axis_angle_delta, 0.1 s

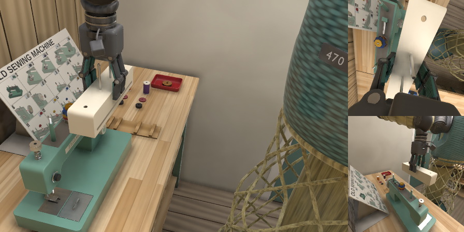R 469 -352 322, 0 1 -100, -77 64 0, 58. Base. Camera 634 264 694, -41 -70 -58, -89 45 9

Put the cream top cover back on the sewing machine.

position: 1.7 -2.0 0.9; rotation: -0.90 -0.05 -0.44 0.2; gripper: 4.7
base: 0.0 0.0 0.0
